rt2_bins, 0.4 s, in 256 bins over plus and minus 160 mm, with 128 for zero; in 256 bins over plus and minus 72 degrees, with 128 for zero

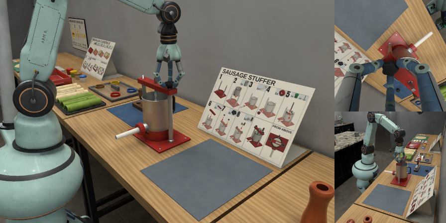R 411 -154 267, 0 0 -100, -28 96 0, 33, tips 0 -25 146, 21 12 146, -21 12 146. Base. Camera -196 -913 566, 57 72 -40, 78 -62 -3

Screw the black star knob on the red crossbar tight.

0 127 127 128 127 128 54 223 128 128 128 128 128 128 128 128 128 128 128 128
